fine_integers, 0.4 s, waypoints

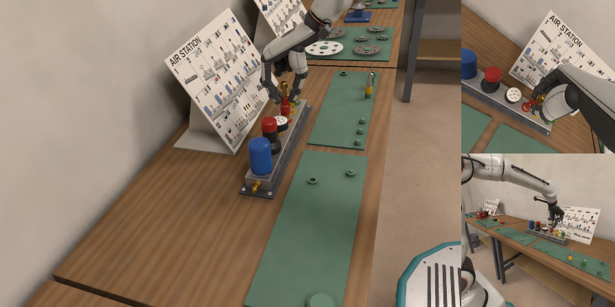R 663 -71 113, 0 0 -100, 100 1 0, 14, tips 21 48 177, 34 83 178, 8 83 179, -14 61 79, -31 60 72. Base. Camera 396 801 598, 38 -72 -58, -92 -37 -13
66343,-7125,11271,-22075,-22343,-18,1394,2099,4778,17674,3410,8318,17765,827,8286,17878,-1416,6093,7932,-3117,5983,7232,0,0,0

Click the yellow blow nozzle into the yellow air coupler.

66332,-7116,11182,-22145,-22210,-70,2744,2093,4196,17673,3409,9127,17766,880,9107,17815,-1403,5661,8832,-3050,5623,8057,12,34,3
